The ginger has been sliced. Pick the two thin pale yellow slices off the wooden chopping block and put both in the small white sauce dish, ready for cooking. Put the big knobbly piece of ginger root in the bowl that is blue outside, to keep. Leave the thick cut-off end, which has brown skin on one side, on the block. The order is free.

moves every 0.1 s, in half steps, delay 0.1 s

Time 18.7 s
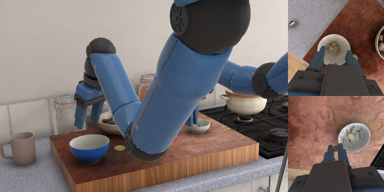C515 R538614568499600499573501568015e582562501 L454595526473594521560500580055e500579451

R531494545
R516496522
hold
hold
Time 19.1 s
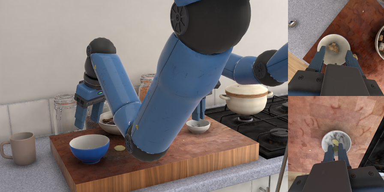C515 R543613577499600499573501568015e584555507 L454595526473594521560500580055e500579451

hold
hold
hold
R500520500
R500540500
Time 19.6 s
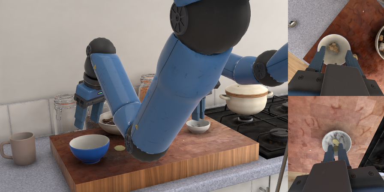C515 R543613576499600500573501568015e584555507 L454595526473594521560500580055e500579451

R501538498
R501526498
R501514498
hold
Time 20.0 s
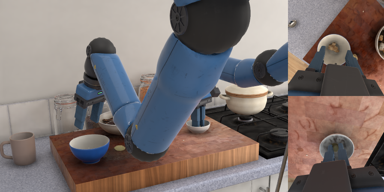C515 R543621576499600499573501568015e584554507 L454595526473594521560500580055e500579451

R500498500
hold
R500498500500500500515
R500500500500500500508
hold
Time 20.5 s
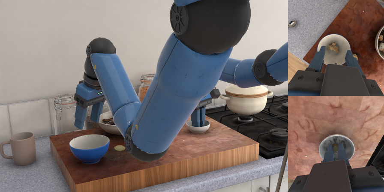C515 R543621576499600499573501568015e584554507 L454595526473594521560500580055e500579451

hold
hold
hold
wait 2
R501474498
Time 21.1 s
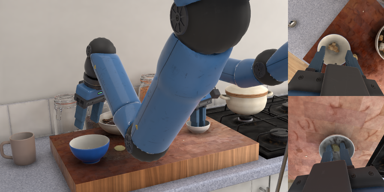C515 R543621576499600500573501568023e584554507 L454595526473594521560500580055e500579451

R501446498
R500430500
R500426500
R501434498
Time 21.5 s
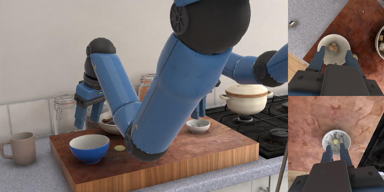C515 R543609576499600500573501568023e584555507 L454595526473594521560500580055e500579451

R500452500
R500476500
R500492500
hold
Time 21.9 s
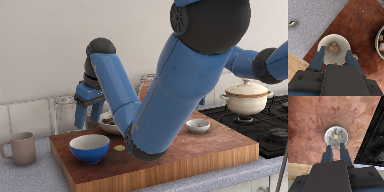C515 R543601576499600500573501568023e584553508 L454595526473594521560500580055e500579451

hold
hold
hold
hold
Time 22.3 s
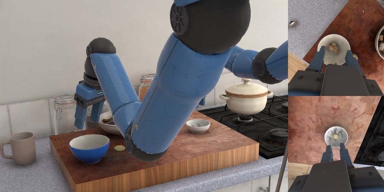C515 R543601576499600499573501568023e584553508 L454595526473594521560500580055e500579451

hold
hold
hold
hold
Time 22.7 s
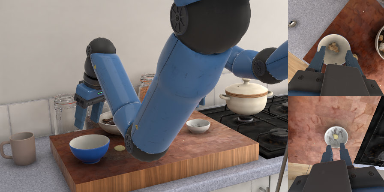C515 R543601576499600499573501568023e584553508 L454595526473594521560500580055e500579451

done
